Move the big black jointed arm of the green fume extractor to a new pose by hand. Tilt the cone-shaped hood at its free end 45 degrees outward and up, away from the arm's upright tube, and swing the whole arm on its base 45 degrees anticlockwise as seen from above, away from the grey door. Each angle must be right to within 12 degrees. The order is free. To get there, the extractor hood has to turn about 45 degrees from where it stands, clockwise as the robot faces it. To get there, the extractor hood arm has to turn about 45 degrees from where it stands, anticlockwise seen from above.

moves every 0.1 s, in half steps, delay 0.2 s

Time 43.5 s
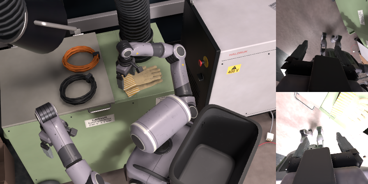C552 R483833533501600499550500586094e542811556 L419801424500600500551500586094e456781373

hold
R500506500 L500506500
R500520500e500518500 L500520500e499518499
R500536500e500536500 L500534500e500536500
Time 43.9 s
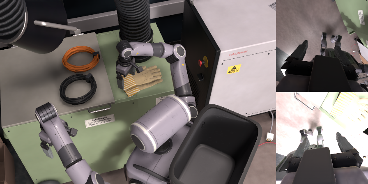C552 R483833533501600499550500586094e542811556 L419801424500600500551500586094e456781373

R500542500e500544500 L500542500e501544501
R500536500e499540499 L500538500e500542503
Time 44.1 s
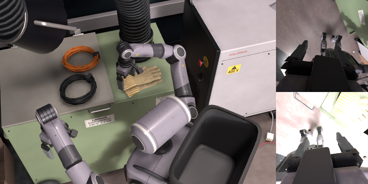C552 R483837533501600499550500586094e542812556 L420804424500600500551500586094e456782372

R500526500e499528499 L500526500e500530503
Le500512503
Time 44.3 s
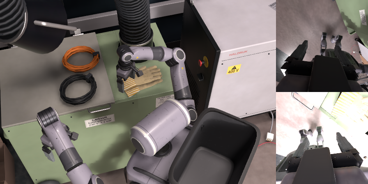C552 R483841533501600499550500586094e542817556 L419809424500600500551500586094e456787372

L500502500
hold
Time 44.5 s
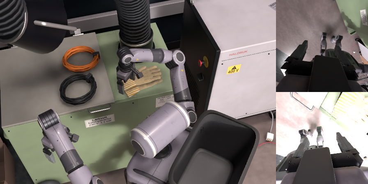C552 R483843533501600499550500586094e542821556 L419811424500600500551500586094e456791373

hold
hold
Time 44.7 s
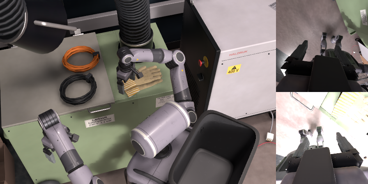C552 R483843533501600499550500586094e542821556 L419811424500600500551500586094e456791373

R491494486493504505500e501492496
R478486471483506509500e502486491
R467476459475508515500e500488492
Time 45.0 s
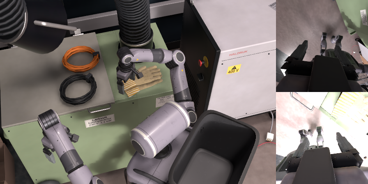C552 R483843533501600499550500586094e542821556 L419811424500600500551500586094e456791373

R463468455471512520500
R463458455470514521500
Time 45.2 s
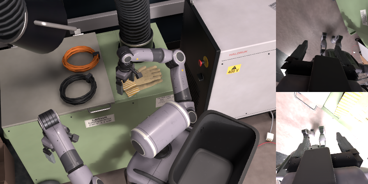C552 R480842530498600494552507585094e542819555 L419811424500600500551500586094e456791373

R466452458470512518500
R469448463470512518500
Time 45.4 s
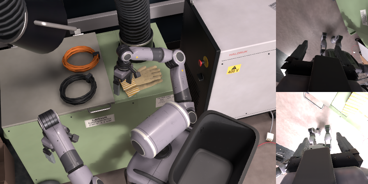C552 R476839525490598483555519581094e541819555 L419811424500600500551500586094e456791373

R470442470468514520500
R474438476470514521500e506496500
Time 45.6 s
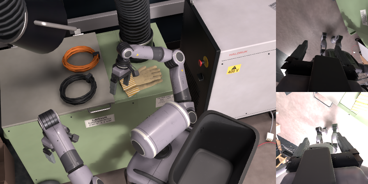C552 R473833521482595473557532576094e540818554 L419811424500600500551500586094e456791373

R476436478470512521500
R478434480468512520500
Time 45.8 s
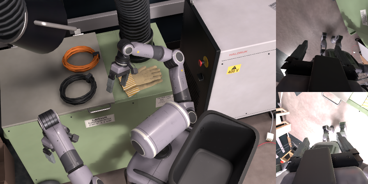C552 R469827517474590464558544568094e540818554 L419811424500600500551500586094e456791373

R478434485468512520500
R481432488468512520500
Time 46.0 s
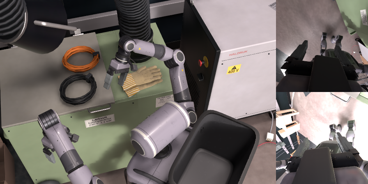C552 R467820515466583456557556560094e541818554 L419811424500600500551500586094e456791373

R484430491468512520500
R484430494470514521500
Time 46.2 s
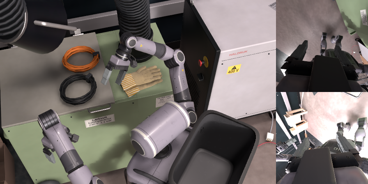C552 R464813513458574448555567550094e541818554 L419811424500600500551500586094e456791373

R484430494470512521500
R484430496468512520500
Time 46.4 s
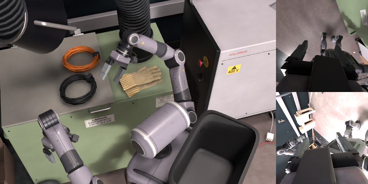C552 R463805512450564442552576539094e541818555 L419811424500600500551500586094e456791373

R484430499468512520500
R484428499468512520500
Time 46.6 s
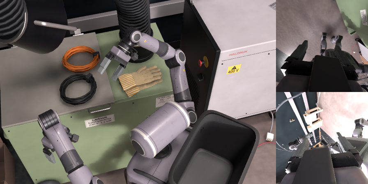C552 R461798511443553438548583528094e542819555 L419811424500600500551500586094e456791373

R486426501470514521500e508498500
R485426502470514521500e510496498
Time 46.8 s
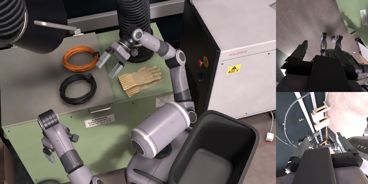C552 R459790511436542435543589515094e542819555 L419811424500600500551500586094e456791373

R486428503468512520500
R485430505470512518500
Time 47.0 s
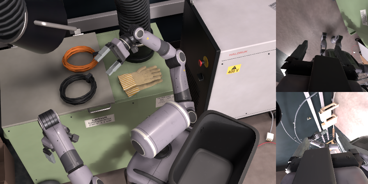C552 R457782511430529434537593503094e543819555 L419811424500600500551500586094e456791373

R485428505471512520500 L500500500
R485426505470514521500
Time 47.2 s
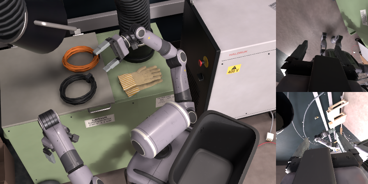C552 R456774512426516435529595490094e543819555 L419811424500600500551500586094e456791373

R482428505468514520500
R480432504468512520500
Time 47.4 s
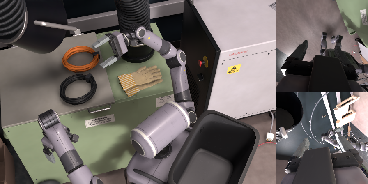C552 R454767512422504438522595479094e543818555 L419811424500600500551500586094e456791373

R479432505470512521500
R476434505470514521500
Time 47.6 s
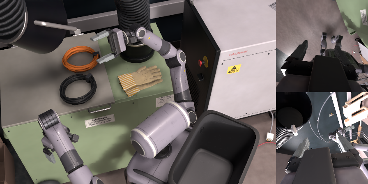C552 R452759513419492442514593467094e542818554 L419811424500600500551500586094e456791373

R473432503468514520500e494472480
R465430497468512520500e486462471
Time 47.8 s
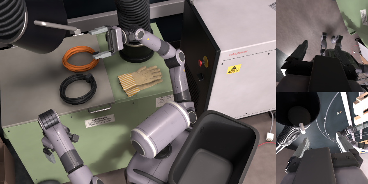C552 R450751514418479447505590456094e541817553 L419811424500600500551500586094e456791373

R457432496471512520500
R450440492478510515500
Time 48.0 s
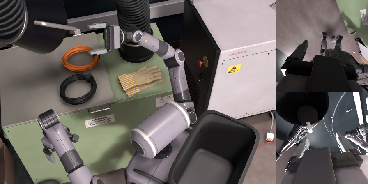C552 R447744514417467455496584445094e540814551 L419811424500600500551500586094e456791373

R451452488486506509500
R457466488
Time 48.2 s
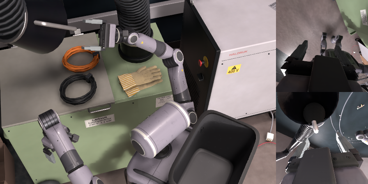C552 R442736514418457463488577437094e538809548 L419811424500600500551500586094e456791372

R470480491
R484492496
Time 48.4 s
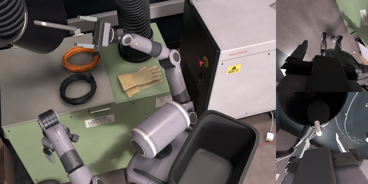C552 R437731512419452467484573433094e533806543 L419811424500600500551500586094e456791372

hold
hold
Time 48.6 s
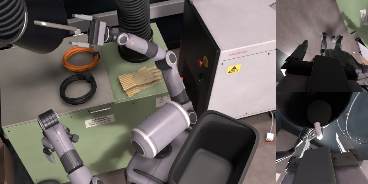C552 R433728511419451468484572433094e528805540 L419811424500600500551500586094e456791372

R500500500
R496498502500500500460
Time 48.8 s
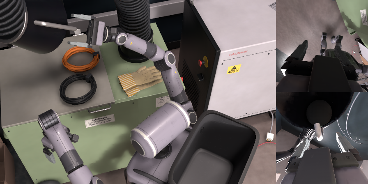C552 R433728511419451468484572433094e528805539 L419811424500600500551500586094e456791372

R476494505500502500460
R455492510500504500460
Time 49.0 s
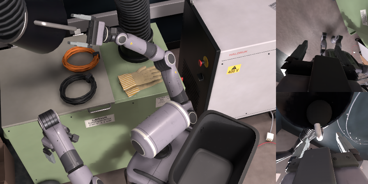C552 R433728511419451468483572433094e528805539 L419811424500600500551500586094e456791372

R463494507500502500460
R486498503499500499460
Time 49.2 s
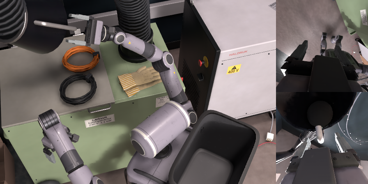C552 R430727512419451468483572433071e525805538 L420811424500600500551500586094e456791372

R503498503499500501460
R503500500499500501460
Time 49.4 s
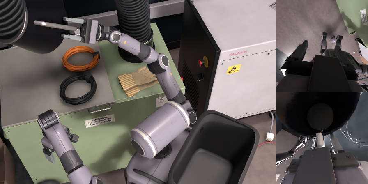C552 R426727512418452469483572433054e520805535 L419811424500600500551500586094e456791373

R497502500500500500466
R499500501
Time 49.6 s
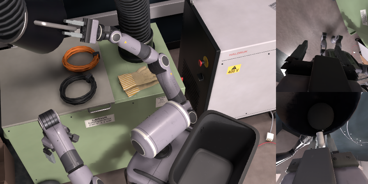C552 R427727512419451469482572433021e520805535 L420811424500600500551500586094e456791372

hold
hold
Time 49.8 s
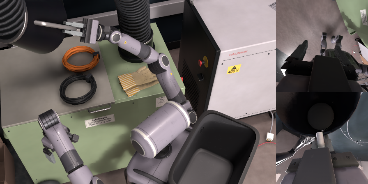C552 R427727512418451469482572433020e520805536 L420811424500600500551500586094e456791372

hold
hold
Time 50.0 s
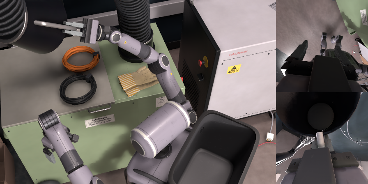C552 R427727512418451469482572433020e520805536 L420811424500600500551500586094e456791372

R517500494500496500500
R538500483500492500500
R565500470500488500500
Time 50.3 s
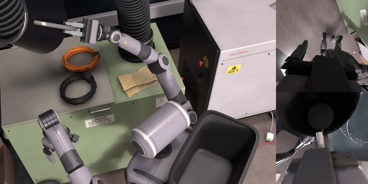C552 R427727512419451469482572433020e520805536 L419811424500600500551500586094e456791372

R590500461500486500500
R607500457499482499500
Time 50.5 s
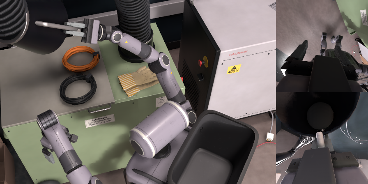C552 R429727511420451466485572432020e522806537 L419812425500600500551500586094e456791372

R616502454497480500500
R614502456497480500500
